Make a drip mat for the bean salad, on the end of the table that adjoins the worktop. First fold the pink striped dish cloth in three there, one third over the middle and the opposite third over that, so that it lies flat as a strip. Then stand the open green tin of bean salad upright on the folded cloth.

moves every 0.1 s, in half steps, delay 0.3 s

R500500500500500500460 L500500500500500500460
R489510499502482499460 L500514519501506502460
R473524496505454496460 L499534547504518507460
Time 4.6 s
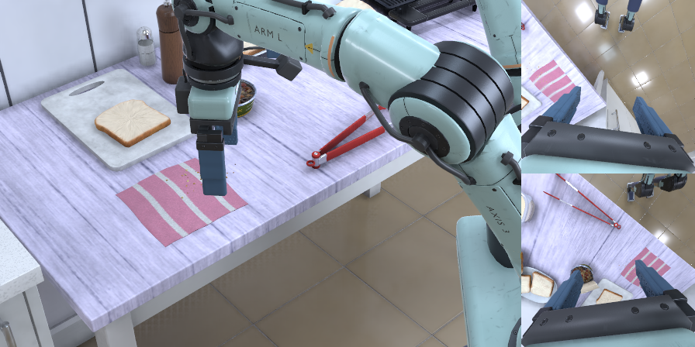C539 R503669556500600500489500401094e570601524 L483657456500600500489500401094e541603408

R455540492509422495466 L499556580506528511470
R442552490511400494500 L500572603509538514500
R436558490513390494500 L500580616509542516500
R434562490513384494500 L502582620510544518500
R431562489513382494500 L500584622511544520500
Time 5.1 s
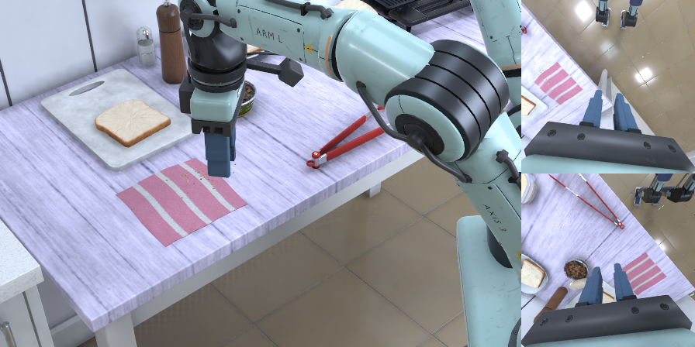C539 R500672556501600503512503401024e568602524 L483662463497600502481501402024e540603410

R429562488513382494500 L501584624511544520500
R429562488513382494500 L501584624512544517500
R429562488515382493500 L501584624512544517500
R429562488515380493500 L501584624512544517500
R429562488515380493500 L501584624510544518500
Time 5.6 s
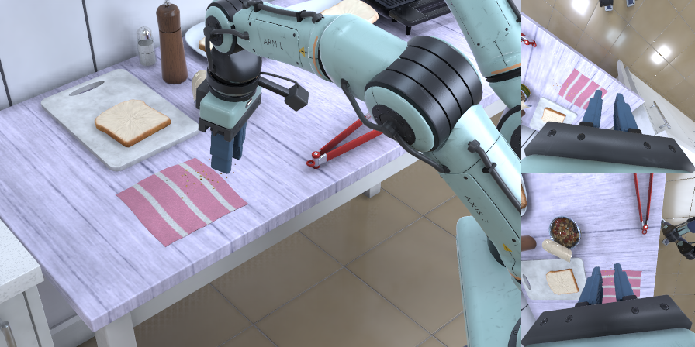C539 R487683554500599511575507435024e558608525 L483677485487599510454503411024e537607420

R429560488512380492500 L503586623510544518500
R429562488512382492500 L502588621510544518500
R432572487513388494500 L502594609509538516500
R437588487511398494500 L502600590509532514500
R453598490509422497500 L502600563508522510500
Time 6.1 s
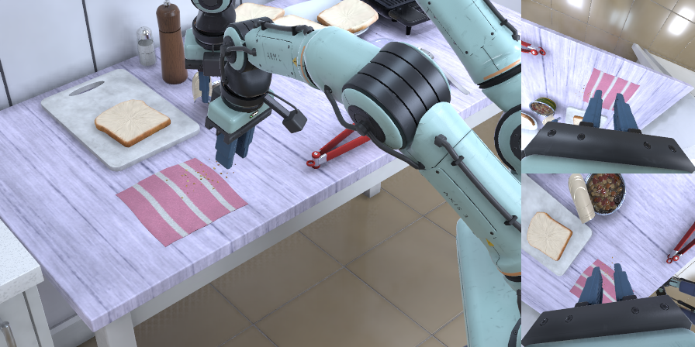C539 R474694551494598518600505505024e549615527 L483693508482596521431502427024e532616432

R470598493506450498500 L502592537
R486578496 L499572517503506503500
R495552497 L500548506
hold
hold
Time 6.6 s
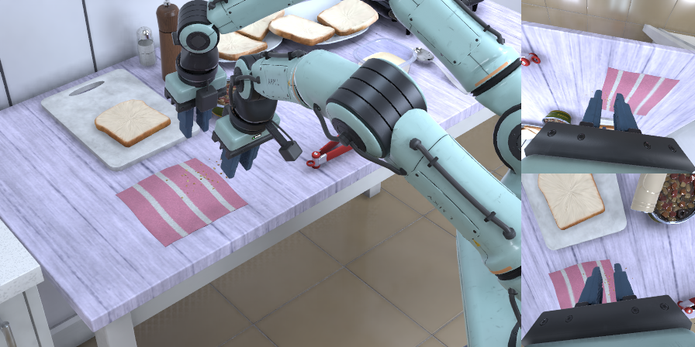C539 R464710550487597518582500557024e541624529 L484710522479594528420500441024e529627443

hold
R500502500
hold
hold
R499504498 L500504500
R499518496 L497520499
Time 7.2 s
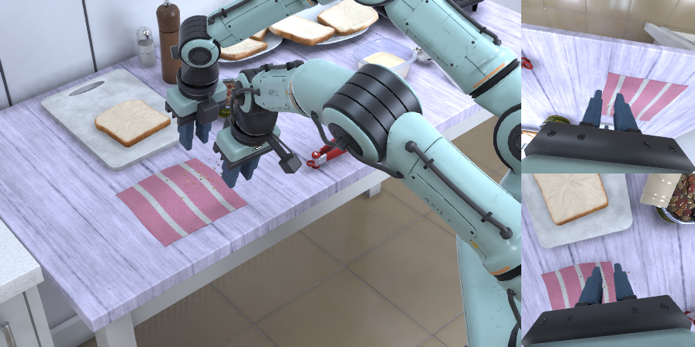C539 R464715549487597518581500559024e539627530 L484715522479593529419500441024e528630445

R497536492 L495538497
R497550491 L495554497
R497554492 L495560497
R498548494 L496554499
R499540496 L497544499
R499526498 L498528501
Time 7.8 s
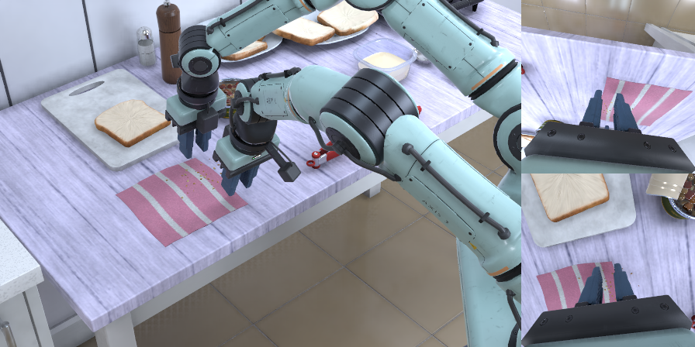C539 R464720549487597518581500559024e538628530 L483720522479593529419500441024e528632445

hold
hold
hold
hold
hold
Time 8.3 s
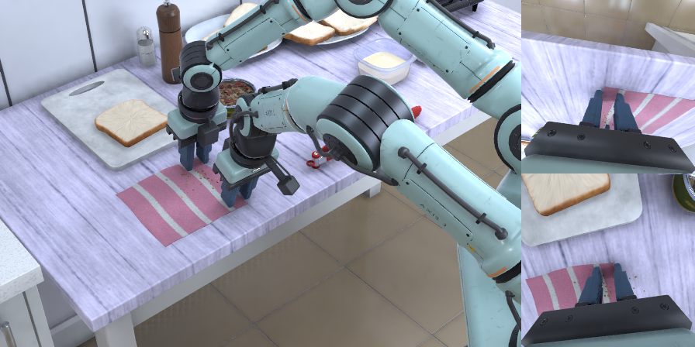C539 R463726548486597518581500559024e536631530 L483725522478593529419500441024e527635447

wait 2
R500508500500500500490 L501512497499500498476
R500508500500500500490 L499510498
R500508500500500500490
L502510499
hold
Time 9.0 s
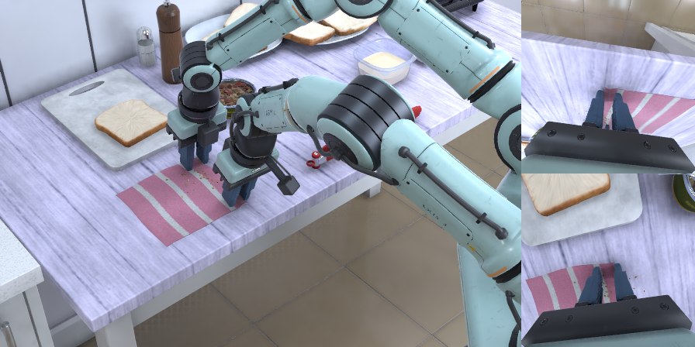C539 R463726548486597519581500559024e536631530 L483725522478593529419499441004e527635447

R500508500499500498493
R500508500499500498493
hold
R500508500498500501495
hold
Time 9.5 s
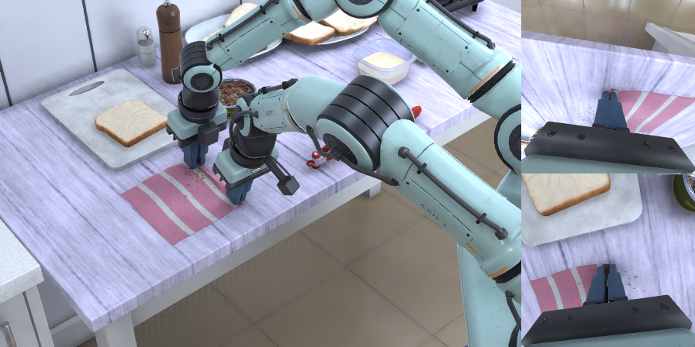C539 R463726548486597519581500559005e536631530 L483725522478593529419500441002e527635447

hold
hold
hold
hold
hold
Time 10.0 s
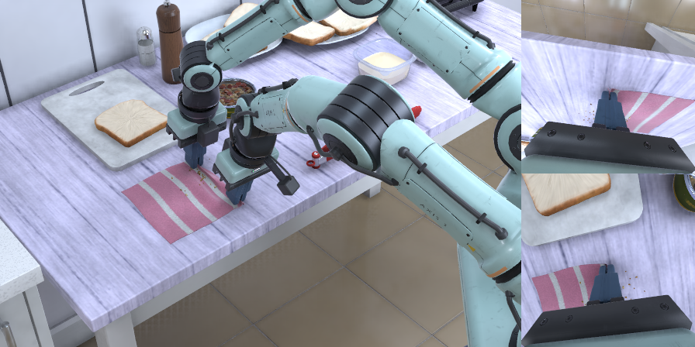C539 R463726548486597518581501559002e536631530 L483725522478593529419500441002e527635447

hold
hold
R497490497 L497492497
R492472494501500497500 L493474492
R485450488505500496500 L483454487505500496500
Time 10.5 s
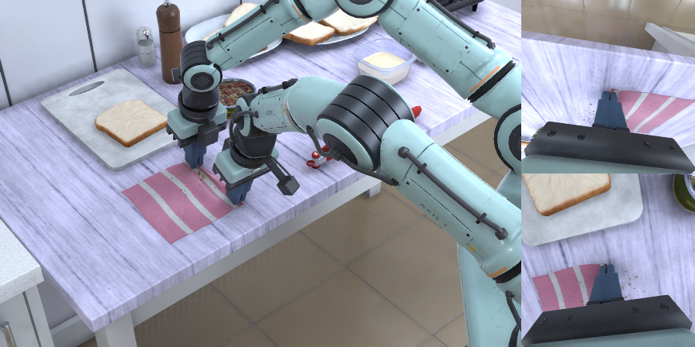C539 R463726548486597518581501559002e536631530 L483725522478593529419500441002e527635447

R478434484511500494500 L477438482513500494500
R471434476520498489500 L469438477522500489500
R464446474528498484500 L463450470528500484500
R456468468536498482500 L456472468536498482500
R453492465539498479500 L453492465539498479500
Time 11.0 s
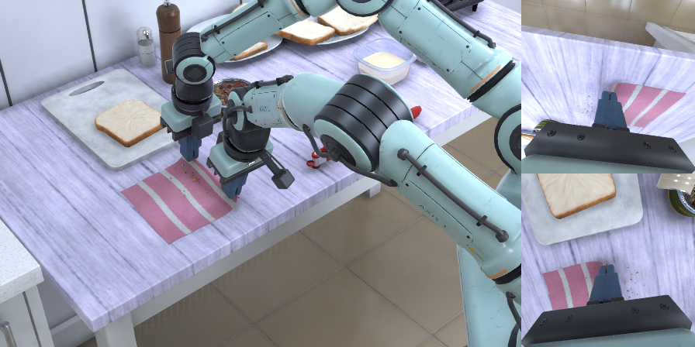C539 R461719546488597521581498559002e536630528 L481719520480593532419503441002e526633444

R453514465539498479500 L455514465539496479500
R458530468537496479500 L458528468535496480500
R466538473530496484500 L466536473528496482500
R475538481523496486500 L475538481521496487500
R485528488 L484528489514498491500
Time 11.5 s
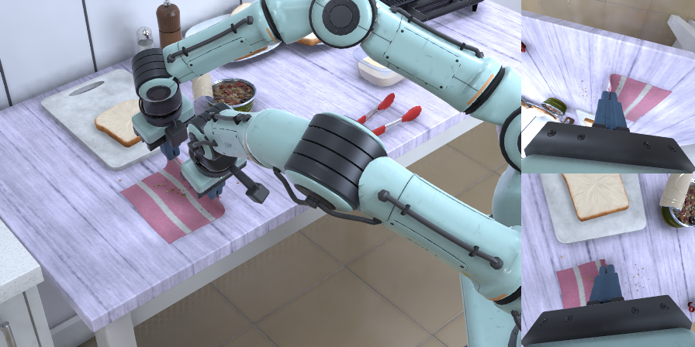C539 R453715541499591541578475557002e526636516 L473716514490586551422525443002e517634428

hold
R497506497504500499500
hold
hold
hold
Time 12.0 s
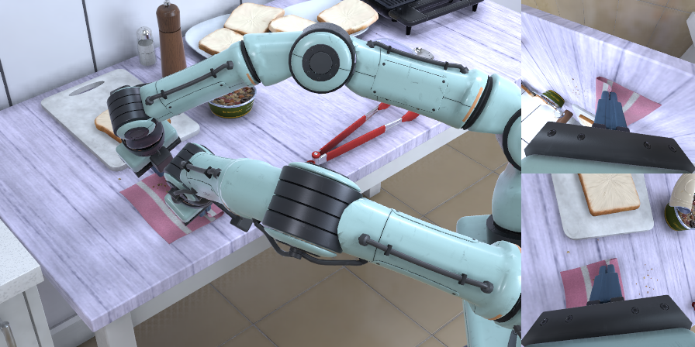C539 R449721538505586551575463555002e518648507 L469721511495580560425537445002e510644419

hold
hold
hold
hold
hold
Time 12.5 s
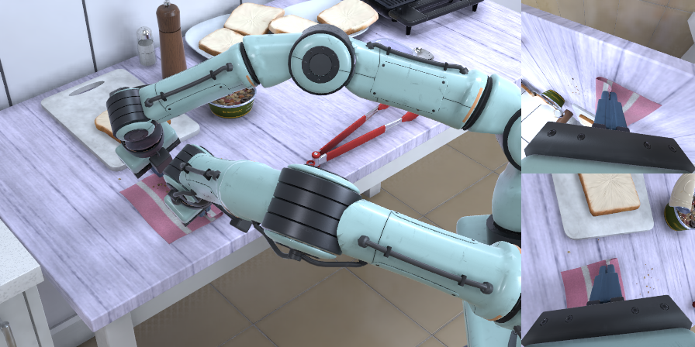C539 R449721537505585552575463554002e518648507 L469721511495579561425537445002e510644419

R501502502500500500522 L500500500500500500522
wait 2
R500500500
hold
R494488494 L494488494
R484476489498500501500 L485474488498500501500
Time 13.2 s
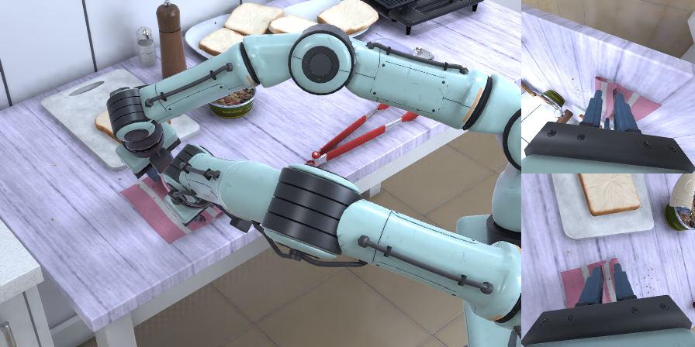C539 R449721538505585552575463555024e518648507 L469721511495579561425537445024e510644419

R472468480489502504500 L473466482489502504500
R464466474477504506500 L465466476477504508500
R459472471465506509500 L460470473465506509500
R459478471460506511500 L459476471460506511500
R458484470459506518500 L458482470459506516500
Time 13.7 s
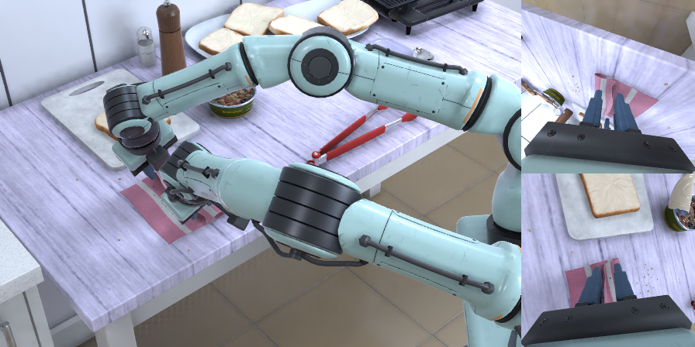C539 R448719537504585552575463555024e518649506 L468720510495580560425537445024e510643419

R456490468463504521500 L458488468463504521500
R458496470468502525500 L458494470468502525500
R461500473473500526500 L461498471473502526500
R470500480482500521500 L470500478480500521500
R480500485 L479500486
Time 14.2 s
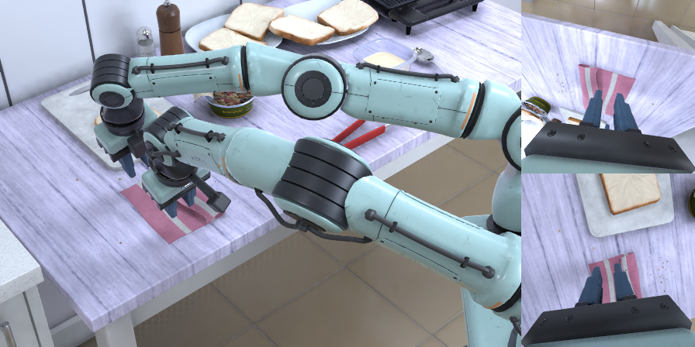C539 R440714531498595530580483558024e515659504 L460715505490591541421518442024e513641427

hold
hold
hold
hold
hold
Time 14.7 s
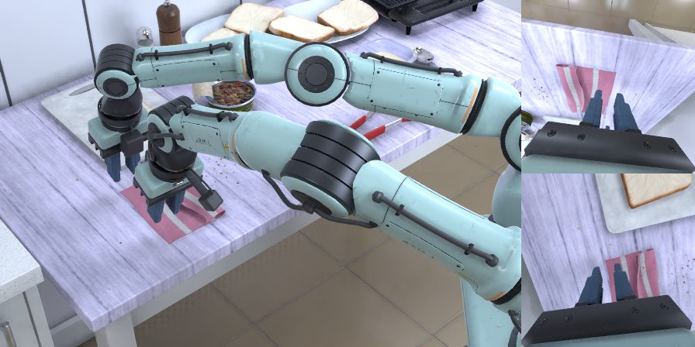C539 R435714527487597519581499559024e517655508 L454714501479593529419500441024e516639431

hold
hold
hold
hold
hold
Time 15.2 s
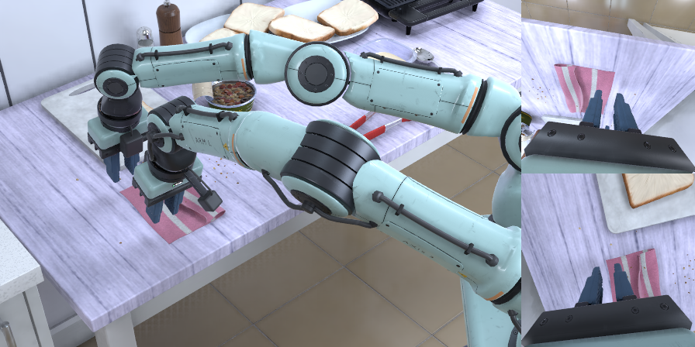C539 R434714527487597518581500559024e517655508 L454714501479593529419500441024e516639431

hold
hold
hold
hold
R515504512 L518504511
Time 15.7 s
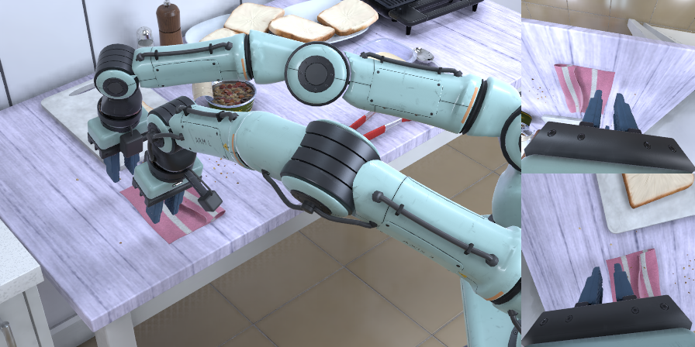C539 R434714527487597518581500559024e517655508 L454714501479593529419500441024e516639431

R530508526500502500500 L537506522
R547512539 L556510534500502500500
R557516546 L566512539
R557524544 L564522540
R551534538 L556532534
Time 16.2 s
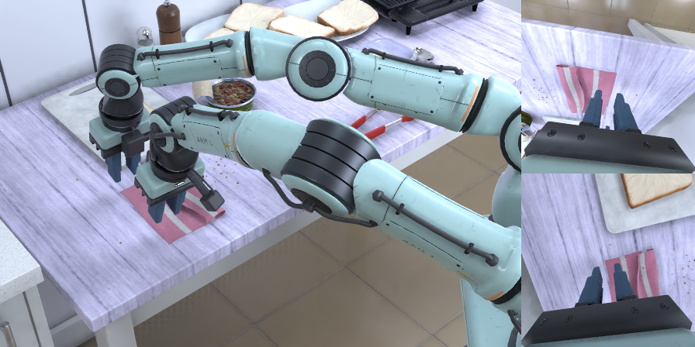C539 R436715528487597519581500559024e518652510 L456715502479593529419500441024e516638432

R530542522 L531542517
R509546508 L507546502
R492542494 L489542491
R487536492 L483536487
R489524491 L486524490
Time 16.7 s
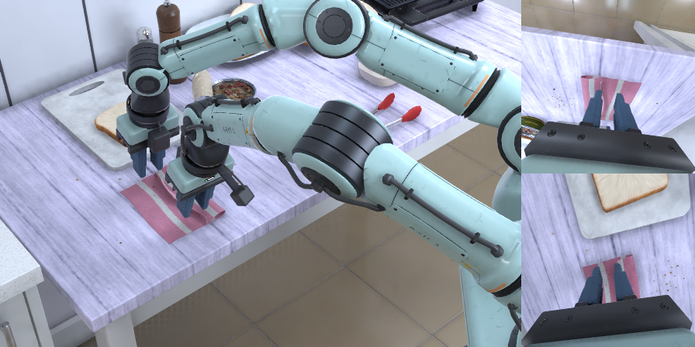C539 R445719535487597519581500558024e525642520 L466719508479593529419500442024e519635435

hold
hold
hold
R500502500
hold
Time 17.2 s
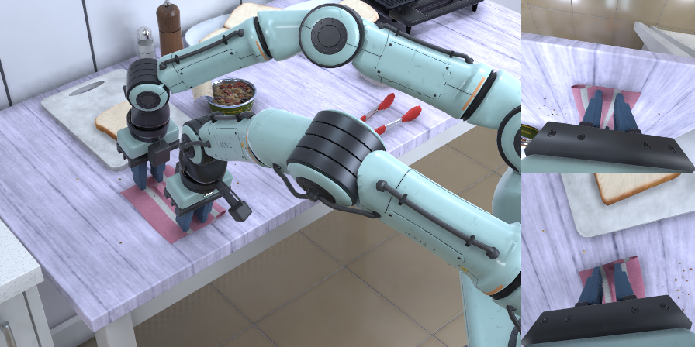C539 R444725534487597519581500558024e523646519 L465725507479593529419500442024e518639435

hold
hold
hold
hold
hold
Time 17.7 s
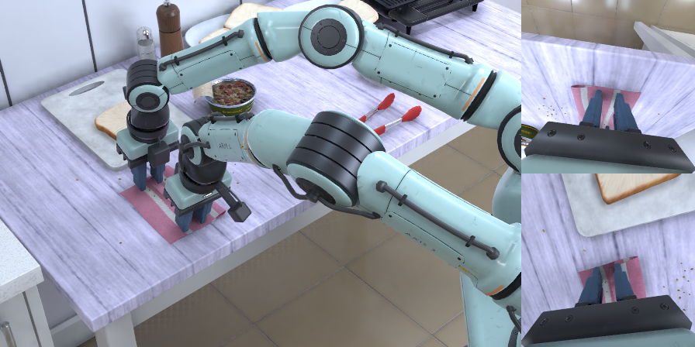C539 R444726534487597519581500558024e523646519 L464725507479593529419500442024e517639435

hold
R497482499 L497482499
R494462496 L492462494
R480446484 L477446487
R468442473 L461442479
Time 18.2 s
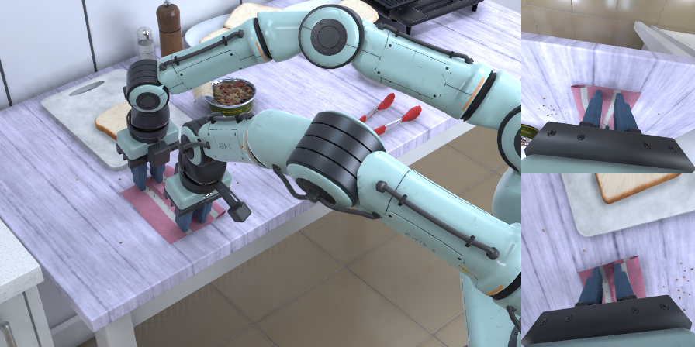C539 R444726534487597519581500558024e523646519 L464725507479593529419500442024e517639435

R458452463 L452454470
R456466464 L449466468
R465478471 L462478475
R479488482 L475488483
hold
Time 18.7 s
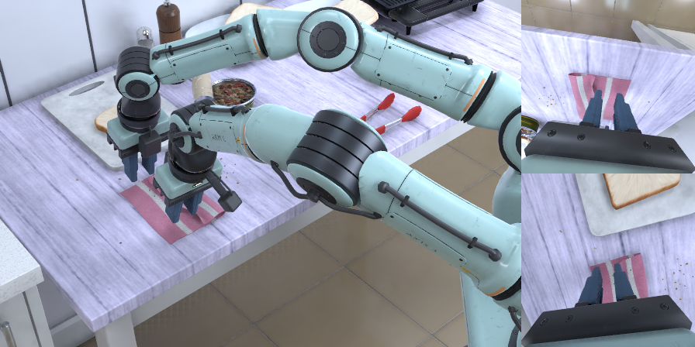C539 R440718532487597519581500558024e521647515 L460717504479593529419500442024e517637433

hold
hold
hold
hold
hold
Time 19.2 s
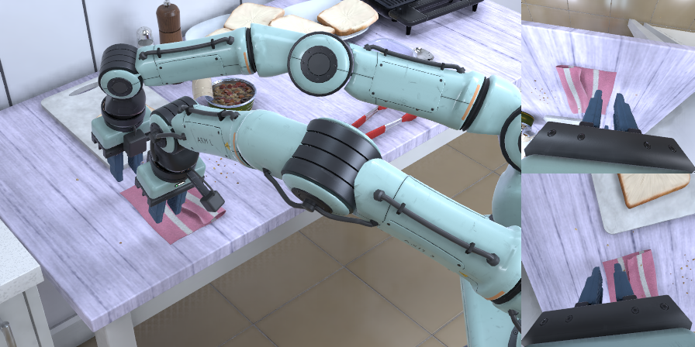C539 R436715528487597519581500558024e518652510 L455714501479593529419500442024e516638431

hold
hold
hold
hold
hold
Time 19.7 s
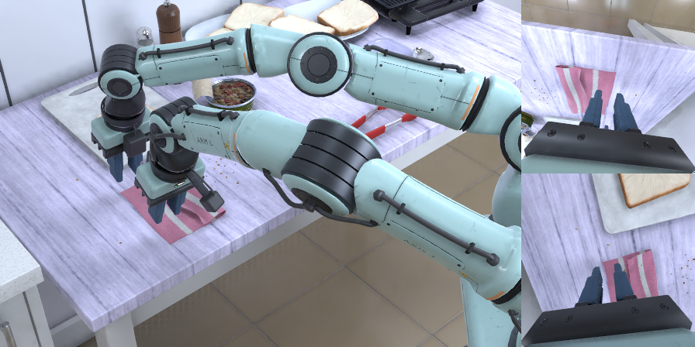C539 R436715528487597519581500558024e518653510 L455715501479593529419500442024e516638431

hold
hold
hold
R500518500 L500518500
R499538498 L502536499
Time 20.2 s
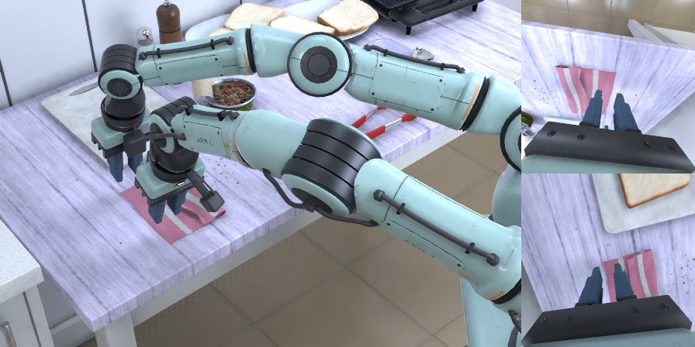C539 R436715528487597519581500558024e518652510 L455715501479593529419500442024e516638431

R501554497 L502554499
R501560497 L502560499
R500552500 L502554499500498500500
R500542500 L502542499
R500528500 L500528500
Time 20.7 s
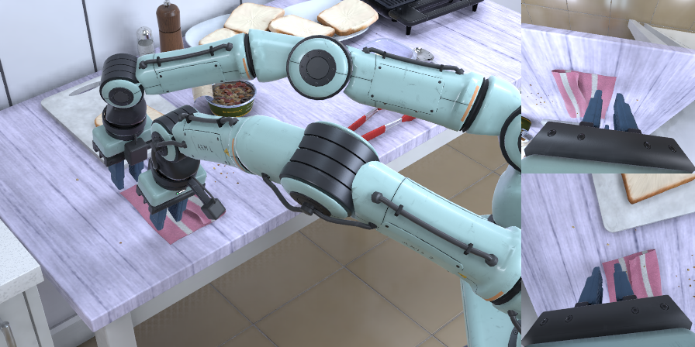C539 R436720527487597518581500558024e518654510 L455719501479593529419500442024e515640431

L500516500
R500506500
hold
hold
hold
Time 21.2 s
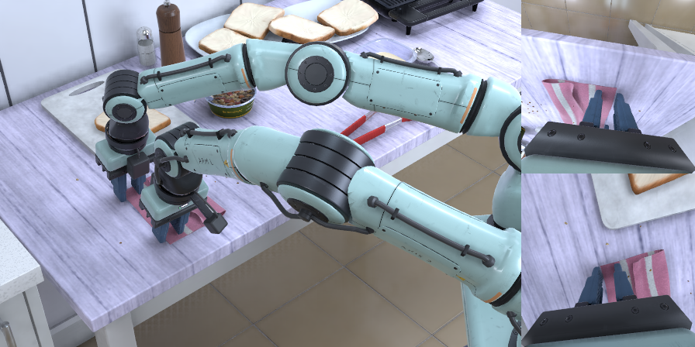C539 R436726527487597519581500558024e517657510 L455725501479593529419500441024e514643432

hold
R500506500500498500476 L500506500500500500490
L500506500500500500490
L500506500500500500490
L499508498498500501493
L499508498498500501493
L499508498497500499495
hold
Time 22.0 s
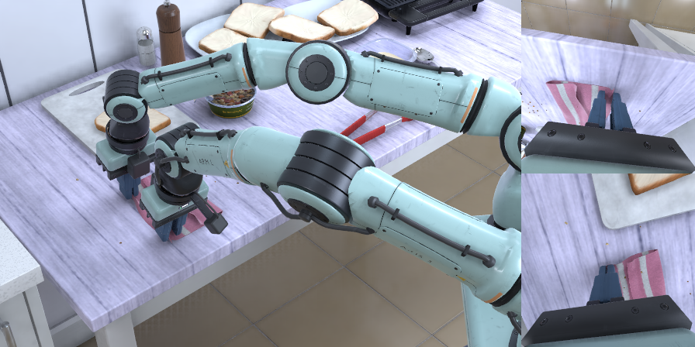C539 R436726527486597519581500559002e517656511 L455725501479593530419500441014e514643432

hold
hold
hold
hold
R505486503 L505486503
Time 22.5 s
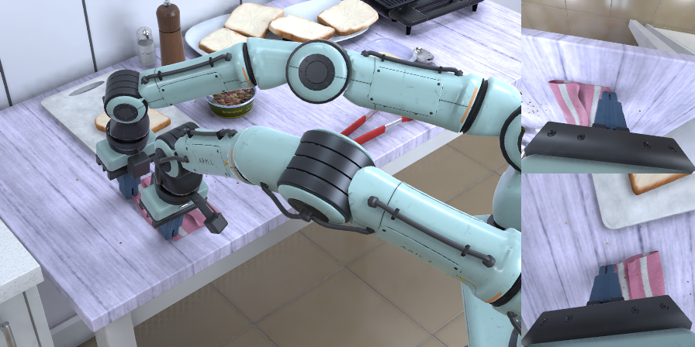C539 R436726527486597519581500559002e517656511 L455725501479593529419500441002e514643432

R511466507498500501500 L510466505498502501500
R520446515494500506500 L520444515494502508500
R527432523488502515500 L528432522490500516500e533442516
R537438528480500523500 L539438527483500525500
R545450534477500531500e588392593 L547452533477500531500
R550472536472500537500 L550474536472500537500
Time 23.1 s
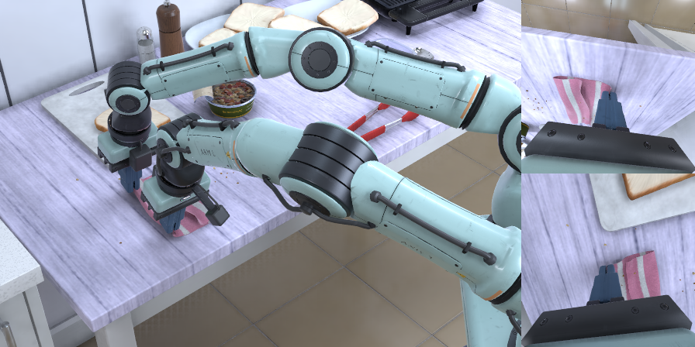C539 R437721528485597518581502559002e519652512 L457721502478593528419498441002e515640432

R554492537469500540500 L552492537469500540500
R554510535470500542500 L552512537470500542500
R549526534471500541500 L549526534471500541500
R539534529476500535500 L539534529476500535500
R530536522480500528500 L528536522480500528500
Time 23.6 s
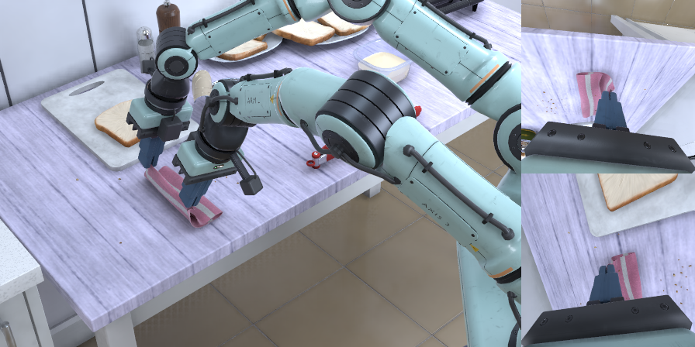C539 R446714535466594503578527557002e534633528 L465714508459590514422473444002e526630442

R517526513487500519500 L517526513487500519500
R509516508
hold
hold
L500502500
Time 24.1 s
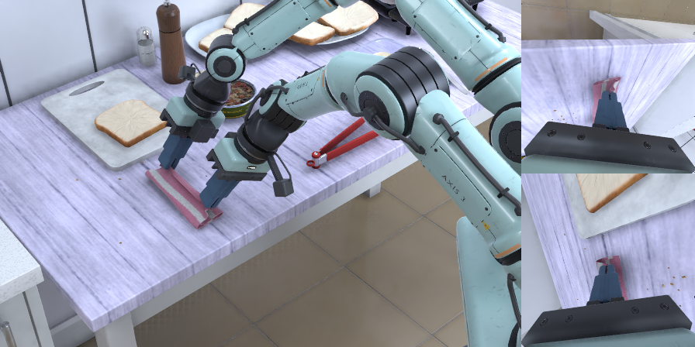C539 R452720539448585490571549551002e546631541 L472720513442582502429451449002e538631457

hold
hold
hold
hold
hold
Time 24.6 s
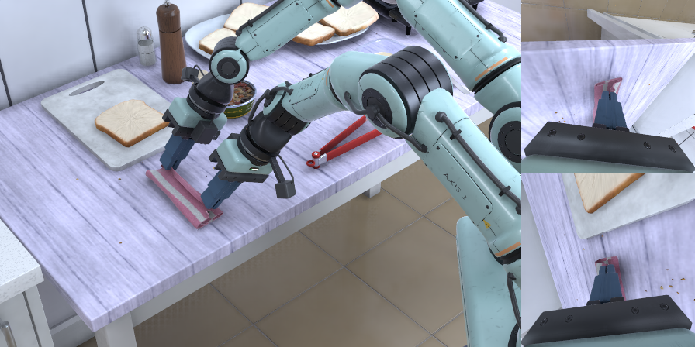C539 R452721539447584490570550551002e547631542 L472720513441581502430450449002e540632458

hold
R500500500500500500522 L502500499500500500522
hold
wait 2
R505492503 L504492505
R513478508 L512478511
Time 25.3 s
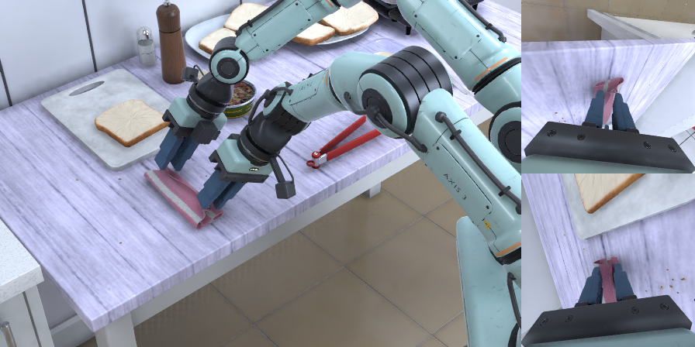C539 R452721539447584490570550551024e547631542 L472720513441581502430450449024e540632458

R518466511505500490500 L517466513505500490500
R516458510517500475500 L516458510517500475500
R503464503527500461500 L504464501527498460500
R487474494536500450500 L488474489536498450500
R473490488539502447500 L477490480539500445500
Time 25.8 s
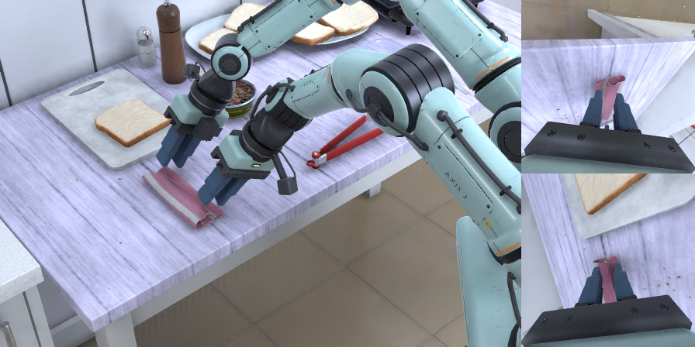C539 R454718540448585490570549551024e548630542 L473718514441581502430451449024e540631458

R465506482541502444500 L468506473541500446500
R467524484535502455500 L470524474535500455500
R478544484525500468500 L477544480
R489558491 L488556489
R497560499 L497560499
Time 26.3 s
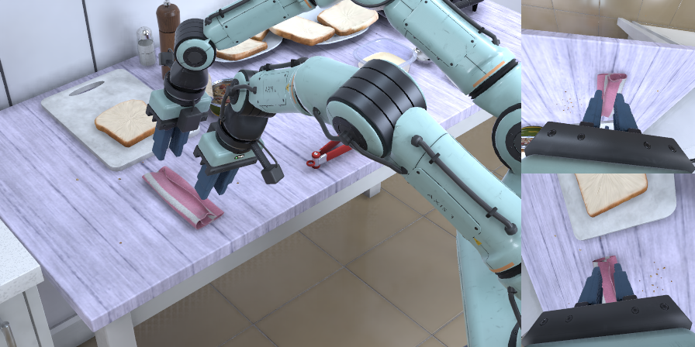C539 R452714540473596508580517558024e537630530 L472714512467592519420483442024e528629443

R501550502 L501548502
hold
L499514498
hold
hold
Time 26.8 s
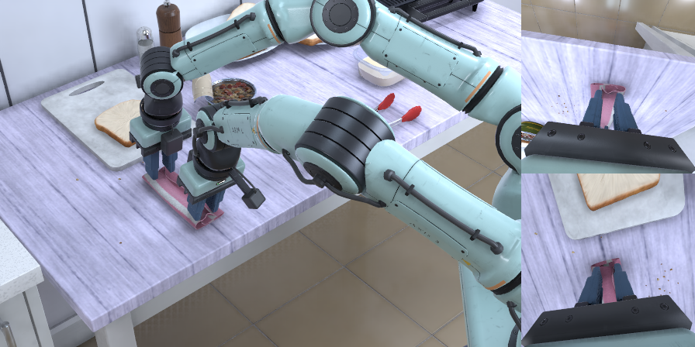C539 R449723538487597518581500559024e527641523 L469723510479593529419500441024e520636437

L500502500
hold
hold
hold
hold
